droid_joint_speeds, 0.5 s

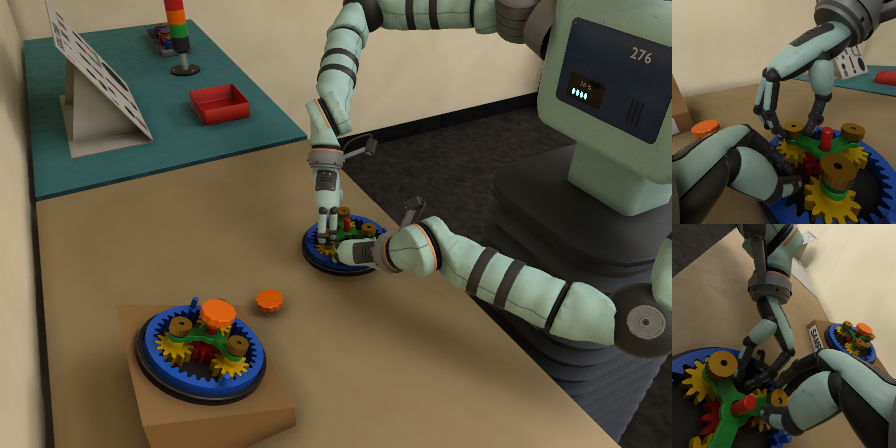R joints 64 67 -82 106 91 -35 3, 451 -181 53, 0 0 -100, 53 85 0, 23, tips 18 22 104, 19 56 105, 3 60 105. L joints 41 12 -56 82 50 -43 67, 427 -148 16, -24 -64 -73, -93 36 -1, 0, tips 14 -31 104, 13 -47 105, 5 -37 63. Torso joints 332. Base. Camera 765 490 620, -35 -72 -60, -90 44 0

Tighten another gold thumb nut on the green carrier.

[-0.07, -0.18, 0.24, -0.44, 1.22, -0.67, -1.58, 0.56, -0.008, -0.005, 0.002, -0.002, 0.006, 0.002, 0.000, 0.000, 0.000, 0.00, 0.00, 0.00, 0.01, 0.00, 0.00, 0.00, 0.92, 0.000, 0.000, 0.000, 0.000, -0.002, 0.000, 0.000, 0.000, 0.000, 0.000, 0.000, 0.000, 0.000]
